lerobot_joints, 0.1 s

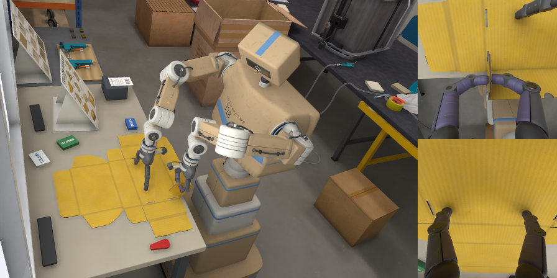R joints 98 -12 -124 62 -60 16 79, 451 -42 815, 10 0 -100, 1 100 0, 126, tips 0 -75 146, 0 75 146. L joints 110 5 -117 112 -62 0 -76, 344 105 863, 13 0 -99, -2 -100 0, 0, tips 0 11 128, 0 -4 126. Torso joints 468. Base. Camera 862 961 1942, -44 -64 -62, -89 41 21
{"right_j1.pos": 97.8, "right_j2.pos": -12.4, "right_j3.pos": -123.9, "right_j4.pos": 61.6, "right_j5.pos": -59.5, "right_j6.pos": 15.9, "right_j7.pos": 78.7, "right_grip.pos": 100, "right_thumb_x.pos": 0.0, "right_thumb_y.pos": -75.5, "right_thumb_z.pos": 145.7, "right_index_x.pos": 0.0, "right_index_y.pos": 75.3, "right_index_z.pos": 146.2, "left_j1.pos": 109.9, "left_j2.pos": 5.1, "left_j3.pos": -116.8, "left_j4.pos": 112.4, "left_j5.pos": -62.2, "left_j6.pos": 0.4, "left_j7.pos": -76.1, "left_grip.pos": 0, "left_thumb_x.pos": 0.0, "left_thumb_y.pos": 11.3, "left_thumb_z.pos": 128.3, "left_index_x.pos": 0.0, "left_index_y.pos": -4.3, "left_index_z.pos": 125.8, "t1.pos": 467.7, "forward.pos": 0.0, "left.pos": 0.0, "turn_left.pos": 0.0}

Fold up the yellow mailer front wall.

{"right_j1.pos": 96.5, "right_j2.pos": -12.1, "right_j3.pos": -124.4, "right_j4.pos": 61.3, "right_j5.pos": -58.5, "right_j6.pos": 15.3, "right_j7.pos": 78.5, "right_grip.pos": 95, "right_thumb_x.pos": 0.0, "right_thumb_y.pos": -66.5, "right_thumb_z.pos": 148.7, "right_index_x.pos": 0.0, "right_index_y.pos": 64.3, "right_index_z.pos": 150.2, "left_j1.pos": 108.1, "left_j2.pos": 5.0, "left_j3.pos": -118.5, "left_j4.pos": 106.1, "left_j5.pos": -60.9, "left_j6.pos": 0.9, "left_j7.pos": -81.3, "left_grip.pos": 0, "left_thumb_x.pos": 0.0, "left_thumb_y.pos": -2.5, "left_thumb_z.pos": 119.2, "left_index_x.pos": 0.0, "left_index_y.pos": 16.5, "left_index_z.pos": 112.5, "t1.pos": 466.7, "forward.pos": 0.1, "left.pos": 0.1, "turn_left.pos": 0.0}
